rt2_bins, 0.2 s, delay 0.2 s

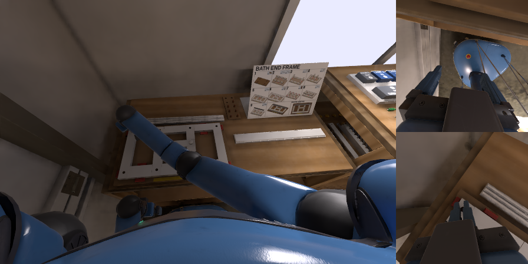R 568 330 894, 38 38 -85, 71 -70 0, 10. L 174 220 744, 0 0 -100, 0 -100 0, 94. Base. Head -4 56. Camera 101 -5 1502, 56 -4 -83, -7 -100 0

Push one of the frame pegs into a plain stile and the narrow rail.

0 128 128 125 128 128 128 254 128 128 128 128 128 128 0 128 128 128 128 128
